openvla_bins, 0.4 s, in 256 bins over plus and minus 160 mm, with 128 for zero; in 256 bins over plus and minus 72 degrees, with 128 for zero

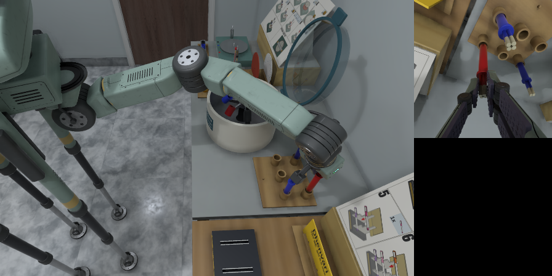R 316 88 664, 41 35 84, -54 -65 54, 12. Base. Camera 732, 1 -64 -77

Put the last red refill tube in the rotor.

123 71 97 122 120 133 17 128 128 128
